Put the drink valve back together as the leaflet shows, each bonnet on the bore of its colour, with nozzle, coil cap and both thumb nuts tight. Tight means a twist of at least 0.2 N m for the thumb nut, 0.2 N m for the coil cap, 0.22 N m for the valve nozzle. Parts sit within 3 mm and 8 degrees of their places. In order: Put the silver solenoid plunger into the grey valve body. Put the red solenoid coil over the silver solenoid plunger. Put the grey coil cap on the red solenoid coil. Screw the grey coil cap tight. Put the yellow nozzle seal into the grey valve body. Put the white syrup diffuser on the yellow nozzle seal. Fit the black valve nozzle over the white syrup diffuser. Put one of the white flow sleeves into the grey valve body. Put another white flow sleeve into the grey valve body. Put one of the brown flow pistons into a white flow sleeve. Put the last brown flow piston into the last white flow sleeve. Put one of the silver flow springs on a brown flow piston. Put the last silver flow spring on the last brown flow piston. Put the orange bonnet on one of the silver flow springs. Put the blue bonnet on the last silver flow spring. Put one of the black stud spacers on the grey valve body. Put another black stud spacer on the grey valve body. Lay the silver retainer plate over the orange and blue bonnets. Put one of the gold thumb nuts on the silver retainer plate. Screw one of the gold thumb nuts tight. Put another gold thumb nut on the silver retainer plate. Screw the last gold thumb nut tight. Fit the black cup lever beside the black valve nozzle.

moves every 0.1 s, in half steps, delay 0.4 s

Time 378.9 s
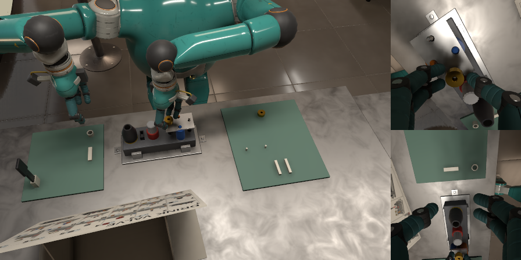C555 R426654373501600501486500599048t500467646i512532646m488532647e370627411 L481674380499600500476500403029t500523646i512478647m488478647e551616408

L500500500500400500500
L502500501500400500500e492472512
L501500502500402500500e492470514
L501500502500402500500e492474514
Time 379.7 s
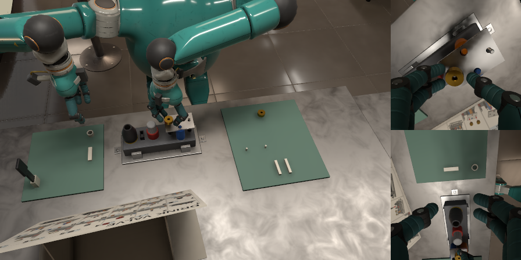C555 R426654373501600501486500599048t500467646i512532646m488532647e370626412 L481674380500600499591499459029t500523646i512478647m488478647e549607412

hold
hold
hold
hold
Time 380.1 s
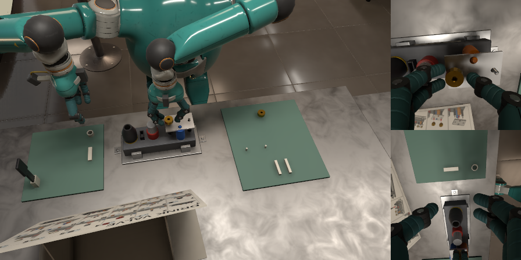C555 R426654373501600500486500599048t500467646i512532646m488532647e370626412 L481674380500600499600500506029t500523646i512478647m488478647e547604414

hold
L500502500
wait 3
Lt500494500i500506500m500505500
hold
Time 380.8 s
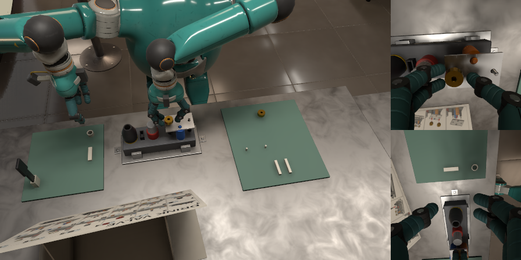C555 R426654373501600501486500599048t500467646i512532646m488532647e370626412 L481674380500600499600500506029t500523646i512478647m488478647e547604414

Lt500493500i500506500m500505500
Lt500494500i500502500m500505500
Lt500496498i500503498m500502499
Lt500494497i500506498m500504498
Lt500491496i500509497m500507497
Lt500491496
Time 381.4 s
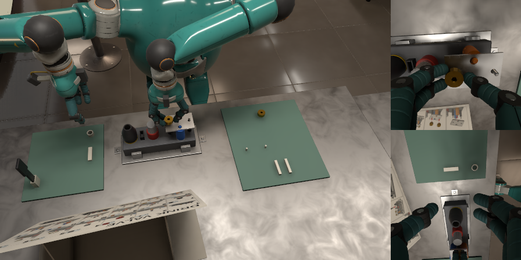C555 R426654373501600501486500599048t500467646i512532646m488532647e370626412 L481674380501600499600500506019t500518647i512482648m488482647e547604414

L500500500500504500500m500507498
L500500500500512500500
L500500500500526500500t500491497
L501500498500542500500
L501498498500556500500
L501500498500566500500
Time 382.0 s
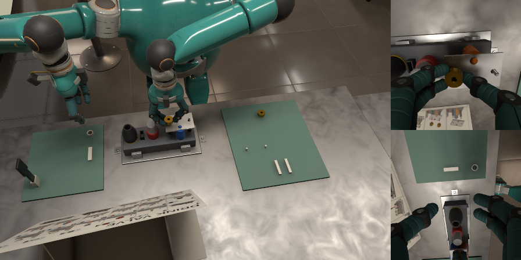C555 R426654373501600500486500599048t500467646i512532646m488532647e370626412 L481674380500600499600500503017t500517645i512483647m488483646e547604414

L499500498500572500500
L499500498500574500500
L498500499500574500500
L498500499500572500500
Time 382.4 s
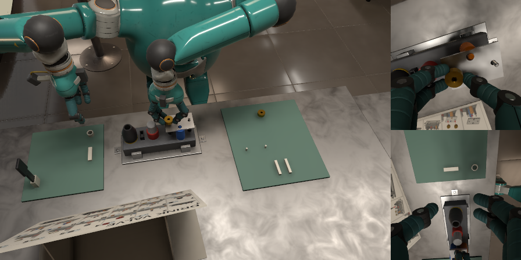C555 R426654373501600500486500599048t500467646i512532646m488532647e370626412 L481674380500600499595500469017t500517646i512483647m488483646e549607412

L498500499500574500500
L498498499500574500500
L498498499500574500500
L498500499500574500500e501510496
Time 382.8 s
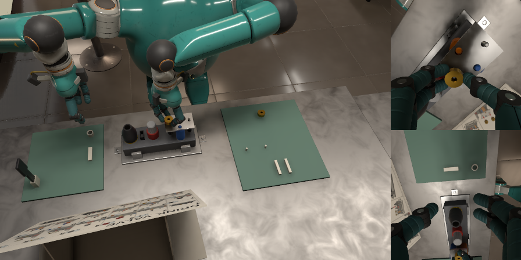C555 R426654373501600500486500599048t500467646i512532646m488532647e370626412 L481674380500600499565500424017t500517646i512483647m488483646e550611410

L498500499500574500500
L498498501500574500500
L498498501500574500500
L498500501500574500500
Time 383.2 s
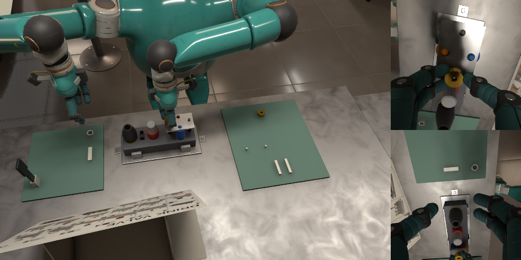C555 R426654373501600501486500599048t500467646i512532646m488532647e370627411 L481674380500600500515500401017t500517646i512483647m488483646e550615408

L498500501500574500500
L498498501500574500500
L498498501500572500500
L498498501500574500500
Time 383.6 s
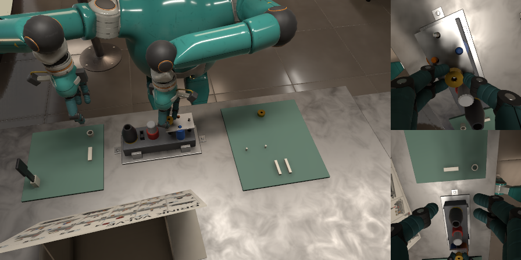C555 R426654373501600500486500599048t500467646i512532646m488532647e370627411 L481674380500600500461500408017t500517646i512483647m488483646e550618407

L498498501500574500500
L497498503500574500500e501506498
L499500504500574500500
L499500504500574500500
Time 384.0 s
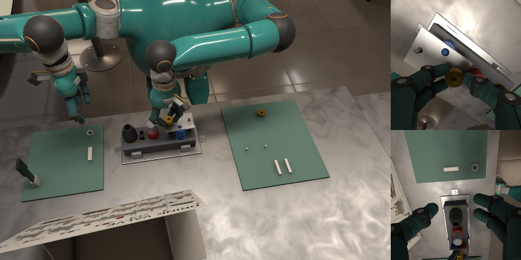C555 R426654373501600501486500599048t500467646i512532646m488532647e370627411 L480674380500600500423500437017t500517646i512483647m488483647e550620406

L499498502500574500500
L499498502502574501500
L499500502502574501500
L501500502500574500500
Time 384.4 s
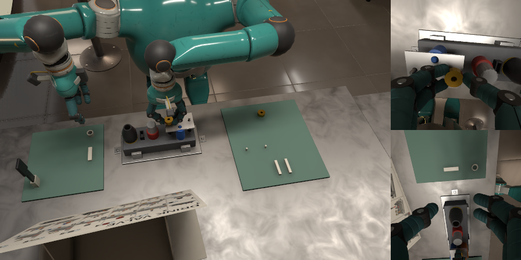C555 R426654373501600500486500599048t500467646i512532646m488532647e370626412 L480674380500600500401500487017t500517646i512483647m488483647e550622405

L501498502500574500500
L501500502500574500500
L501500502500574500500
L501498502500574500500
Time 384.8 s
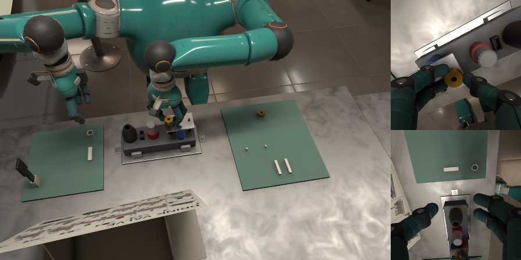C555 R426654373501600501486500599048t500467646i512532646m488532647e370626412 L480674380500600501409500542017t500517646i512483647m488483647e550625404

L501500502500572500500e500500500
L502500501500574500500e502500501
L502498501500574500500e501506498
L502498501500574500500
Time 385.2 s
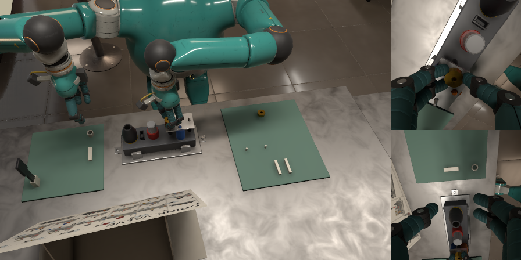C555 R426654373501600501486500599048t500467646i512532646m488532647e370626412 L480674381501600500451500587017t500517646i512483647m488483647e550629403

L502500501500574500500
L502500501500574500500
L502498501500574500500
L502500501500574500500
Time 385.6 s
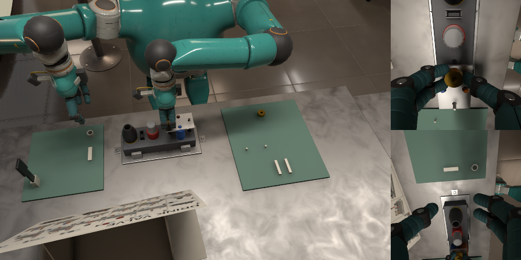C555 R426654373501600500486500599048t500467646i512532646m488532647e370626412 L481674381501600500504500600017t500517646i512483647m488483647e550629403

L502500501500570500500
L502498499500562500500
L501498498500548500500
L500500500501532498500
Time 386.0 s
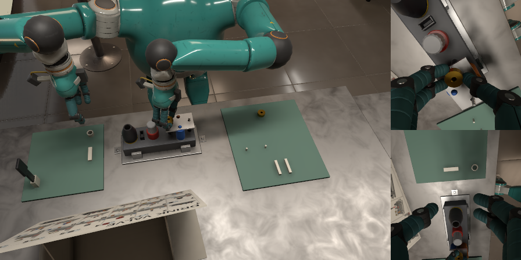C555 R426654373501600501486500599048t500467646i512532646m488532647e370626412 L481674381500600500550500587017t500517646i512483647m488483647e551631403

L500498500500518500500
hold
hold
hold
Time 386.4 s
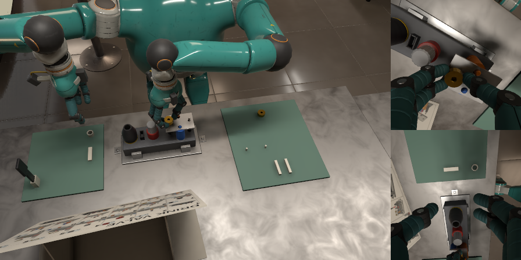C555 R426654373501600501486500599048t500467646i512532646m488532647e370626412 L481674381500600499583500556017t500517646i512483647m488483647e551633402

hold
hold
hold
hold
Lt500496499i500504499m500504499
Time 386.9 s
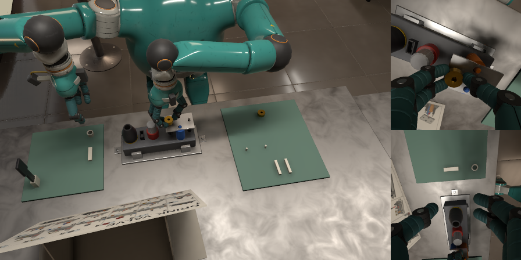C555 R426654373501600501486500599048t500467646i512532646m488532647e370626412 L481674380500600499587500549018t500518646i512483647m488482647e551633402

Lt500499500i500501500m500501500
Lt500501500i500498500m500498500
L500498500t500503500i500497500m500497500
Lt500504500i500496500m500496500
Lt500505500i500496500m500496500
Lt500503499i500498499m500498499
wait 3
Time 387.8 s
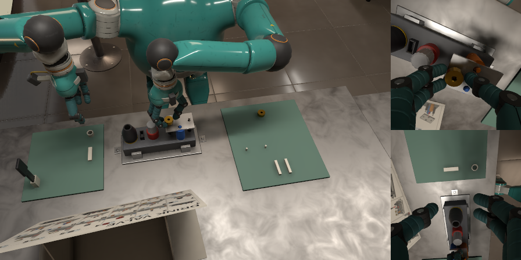C555 R426654373501600500486500599048t500467646i512532646m488532647e370626412 L481674380500600499587500549027t500522646i512479647m488478647e551633402

hold
L500498500
L500496500501492498500
L500496500501480498500
L498500501500456500500
L498500501499426502500
L500500500500408500500
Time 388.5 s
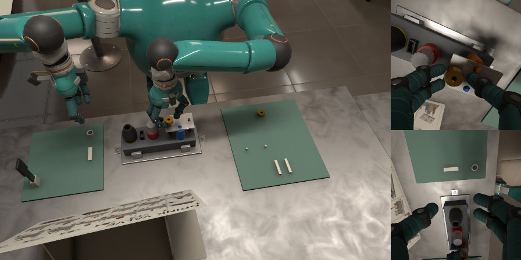C555 R426654373501600501486500599048t500467646i512532646m488532647e370626412 L481674380500600500587500550028t500523645i512478646m488478646e551633402

L500500500500402500500e501484502
L498500501500400500500e503482505
L499500502500400500500
L500500500500402500500
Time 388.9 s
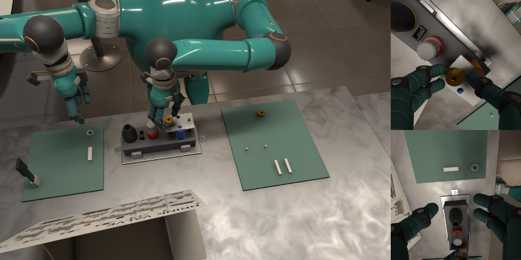C555 R426654373501600501486500599048t500467646i512532646m488532647e370626412 L481673381501600500552500585029t500523645i512478646m488478646e550631403

L498500499500402500500
L498500499500400500500
L498500499500400500500
L499500498500402500500
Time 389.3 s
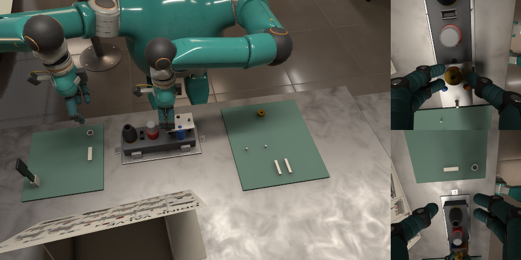C555 R426654373501600501486500599048t500467646i512532646m488532647e370626412 L481674381501600500480500598029t500523645i512478646m488478646e550628403

L501500498499402502500e502478507
L501500498500400500500e504478507
Re501502498 L500498500500400500500
L498496499500400500500
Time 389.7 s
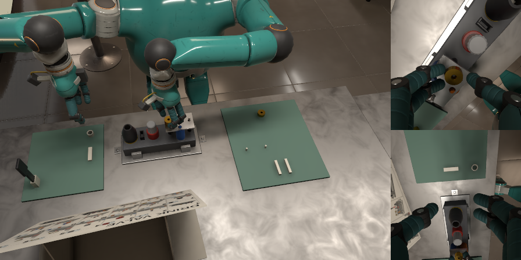C555 R426654373501600501486500599048t500467646i512532646m488532647e370626412 L480674381500600501419500559029t500523645i512478646m488478646e550626404

L501504498500400500500
L501498498498402499500
L500500500500402500500
L500500500500400500500e500478508
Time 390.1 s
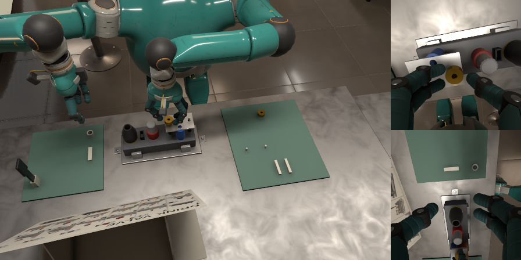C555 R426654373501600501486499599048t500467646i512532646m488532647e370627411 L480674380500600501401500488029t500523645i512478646m488478646e551622405

L501500498500400500500e499476510
L501500498500402500500e499478510
L502502499500402500500
L502498501500400500500
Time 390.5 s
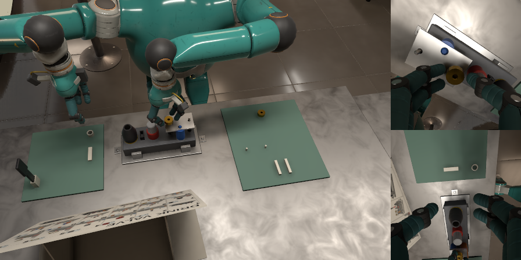C555 R426654373501600500486500599048t500467646i512532646m488532647e370627411 L480674380499600500428500430029t500523645i512478646m488478646e551620406

L502500501500400500500
L502500501500400500500
L502500501500402500500
L501500502500402500500
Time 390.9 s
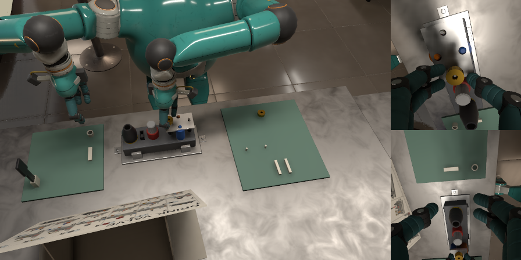C555 R426654373501600500486500599048t500467646i512532646m488532647e370627411 L481674380500600499504499400029t500523645i512478646m488478646e550614409

L502498501500402500500e492472514
L499500502500400500500
L499500502500400500500
L499502502500416500500
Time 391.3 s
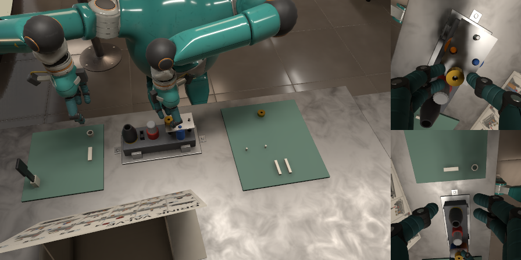C555 R426654373501600501486500599048t500467646i512532646m488532647e370627411 L481674380500600499570499429029t500523645i512478646m488478646e549610411

L500502500499442502500
L500502500500468500500
L500500500500488500500
L500500500
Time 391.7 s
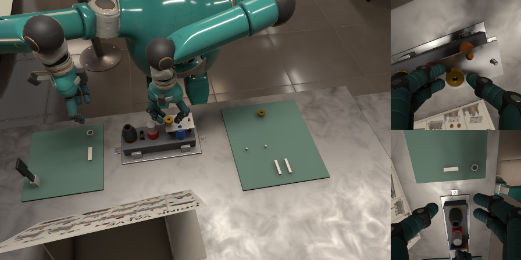C555 R426654373501600501486500599048t500467646i512532646m488532647e370627411 L481674380501600499600499491029t500523645i512478646m488478646e547605414

hold
hold
hold
hold
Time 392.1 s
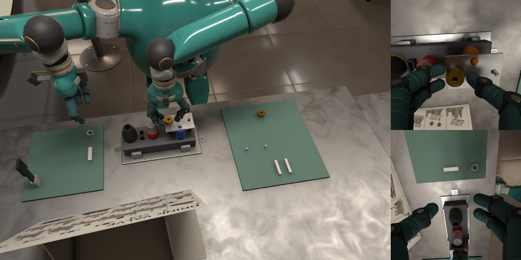C555 R426654373501600501486500599048t500467646i512532646m488532647e370627411 L481674380500600499600500506029t500523645i512478646m488478646e547604414

hold
L500502500
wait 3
Lt500495500i500504500m500504500
hold
Li500504500
Lt500495500i500504500m500504500
Lt500501500i500504500
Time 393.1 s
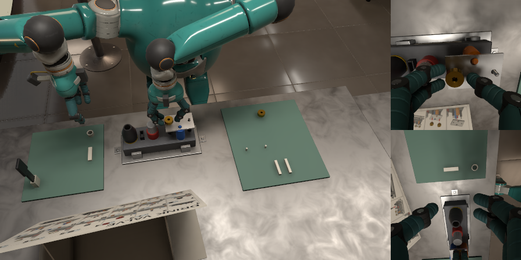C555 R426654373501600501486500599048t500467646i512532646m488532647e370627411 L481674380500600499600500506029t500523645i512478646m488478646e547604414

Lt500501500i500504500m500499500
L500500500500502500500t500496499i500501500m500501500
L501500498500506500500t500491497i500503498m500504498
L502500499500512500500t500489496i500505498m500506498
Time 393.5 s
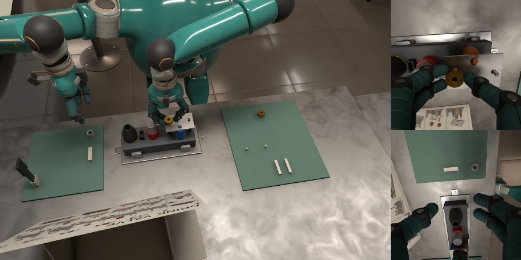C555 R426654373501600500486500599048t500467646i512532646m488532647e370627411 L481674380500600499600500506020t500519646i512483647m488482646e547604414

L500500500500520500500t500491497
L500500500500530500500i500506498
L498500499500536500500
L500500500500536500500
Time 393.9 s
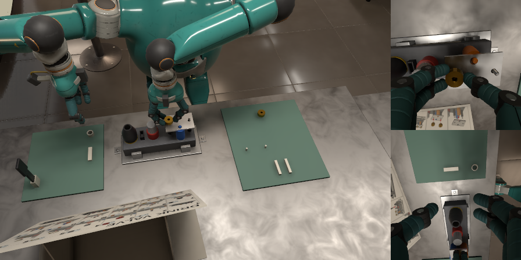C555 R426654373501600500486500599048t500467646i512532646m488532647e370627411 L481674380500600500600500502018t500518645i512483646m488482646e547604414

L500500500500538500500m500506498
L500500500500538500500t500491497i500506498
L498500499500538500500
L498500499500538500500i500507498m500507498
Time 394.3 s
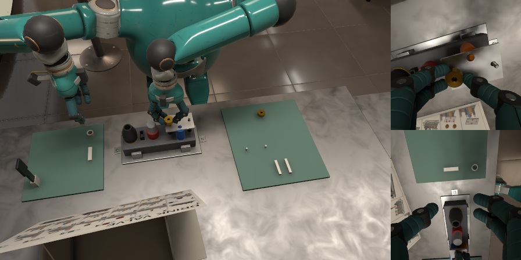C555 R426654373501600500486500599048t500467646i512532646m488532647e370627411 L481674380500600499597500477017t500517645i512484646m488482646e548606413

L500500500500538500500
L500500500500538500500t500489496m500507498
L498500499500538500500
L498500499500536500500m500508498
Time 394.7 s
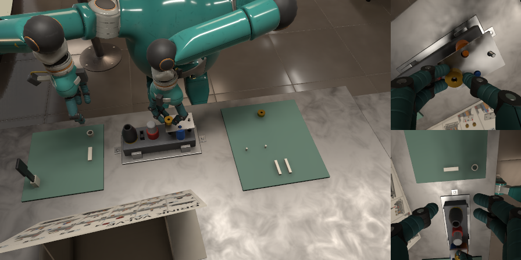C555 R426654373501600500486500599048t500467646i512532646m488532647e370627411 L481674380500600499587500450017t500517645i512484646m488482646e549608412

L498500499500536500500i500508497
L498500499500538500500
L498500499500538500500
L498500499500538500500
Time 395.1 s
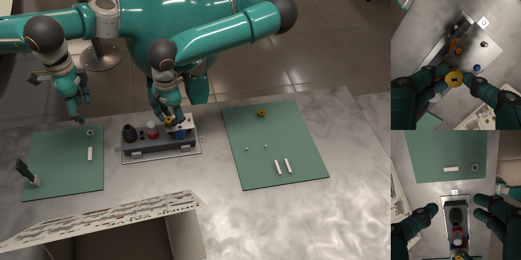C555 R426654373501600500486500599048t500467646i512532646m488532647e370627411 L481674380500600499569500428017t500517645i512484646m488483646e550610411

L498500499500538500500
L500500500500538500500
L499500502500538500500e500500500
L498500501500538500500
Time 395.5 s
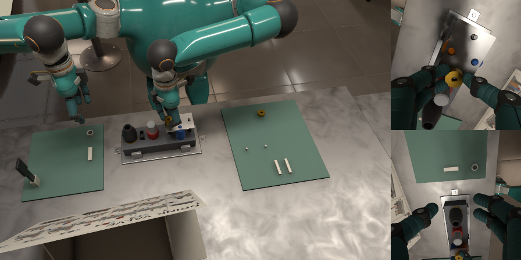C555 R426654373501600500486500599048t500467646i512532646m488532647e370627411 L481674380500600499546500411017t500517645i512484646m488483646e550612410

L498500501500538500500
L499500502500536500500
L499500502500536500500
L499500502500538500500
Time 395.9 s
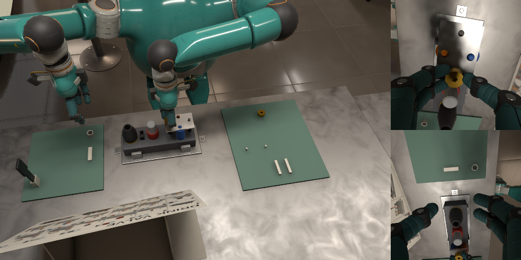C555 R426654373501600501486500599048t500467646i512532646m488532647e370627411 L481674380499600500519500402017t500517645i512484646m488483646e550613409

L499500502500538500500
L499500502500538500500
L499500502501538498500
L499500502501538498500
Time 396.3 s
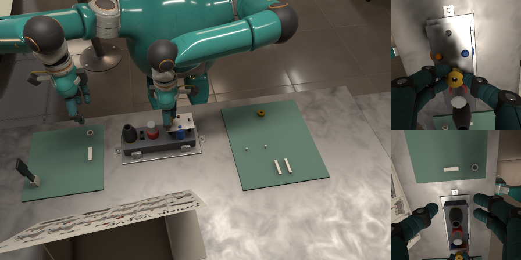C555 R426654373501600501486500599048t500467646i512532646m488532647e370627411 L481674380499600500491500400017t500517645i512484646m488483646e551615408

L499500502500538500500
L499500502500538500500
L499500502500538500500
L499500502500536500500
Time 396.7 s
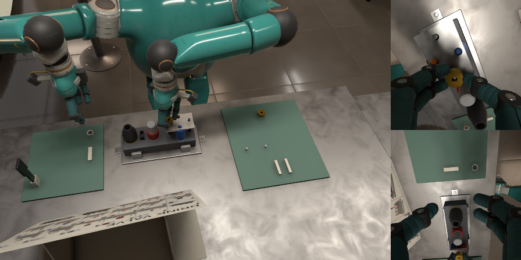C555 R426654373501600501486500599048t500467646i512532646m488532647e370627411 L481674380500600500463500407017t500517645i512485646m488483646e551617407

L499500502500536500500
L499500502500538500500
L499500502500538500500
L501500502500538500500
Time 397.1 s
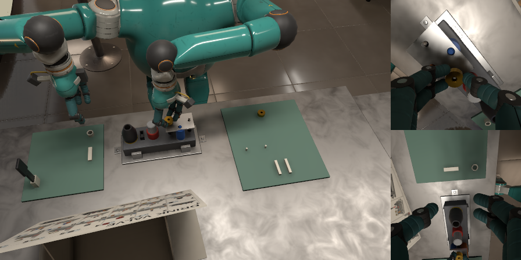C555 R426654373501600501486500599048t500467646i512532646m488532647e370627411 L481674380499600500438499421017t500517645i512485646m488483646e551619407

L499500502500538500500
L499498502501538498500
L501498502501538498500
L501500502500538500500
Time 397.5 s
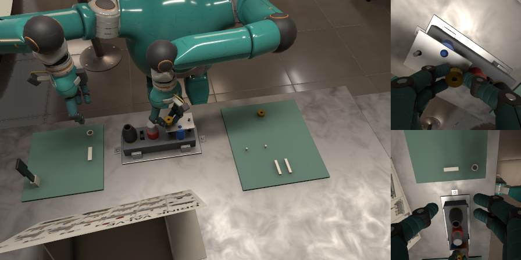C555 R426654373501600501486500599048t500467646i512532646m488532647e370627411 L481674380499600500419499442017t500517645i512485646m488483646e551621406

L501500502500536500500
L501500502500536500500
L501500502500538500500e500500500
L501500502500538500500
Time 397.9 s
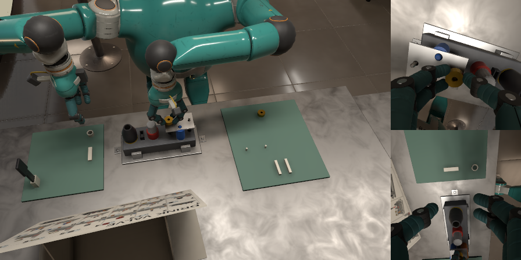C555 R426654373501600501486500599048t500467646i512532646m488532647e370627411 L481674380500600500405500468017t500517645i512485646m488483646e551622405

L501498502500538500500
L501498502501538498500
L501500502501538498500
L501500502500536500500
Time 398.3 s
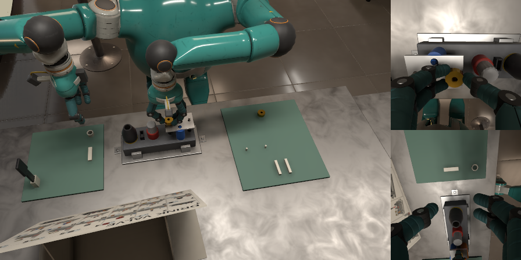C555 R426654373501600501486500599048t500467646i512532646m488532647e370627411 L480674380499600500400499495017t500517645i512485646m488483646e551623405

L501498502500536500500
L501498502500538500500
L501500502500538500500
L501500502500538500500
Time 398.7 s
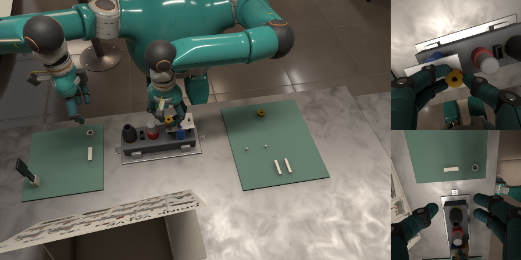C555 R426654373501600500486500599048t500467646i512532646m488532647e370627411 L480674380500600500402500520017t500517645i512485646m488483646e551624405

L501498502500538500500
L502500501501538498500
L502500501501536498500
L502500501500536500500
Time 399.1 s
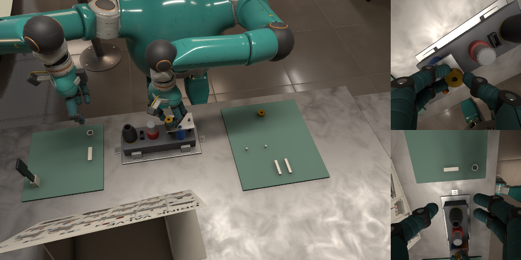C555 R426654373501600501486500599048t500467646i512532646m488532647e370627411 L480674380500600500413500550017t500517645i512484646m488483646e551626404

L502500501500538500500
L502500501500538500500
L502500501500536500500
L502500501500536500500
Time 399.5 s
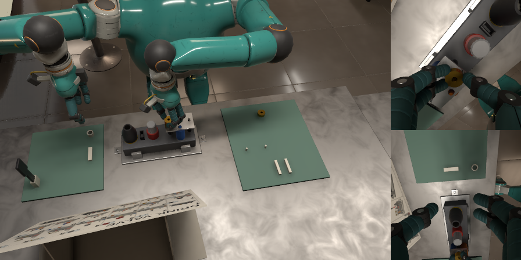C555 R426654373501600501486500599048t500467646i512532646m488532647e370627411 L480674380500600500431500572017t500517645i512485646m488483646e550627404

L502500501500538500500
L502500501500538500500
L502500501500538500500i500506498m500508497e500498500
L502498501500536500500
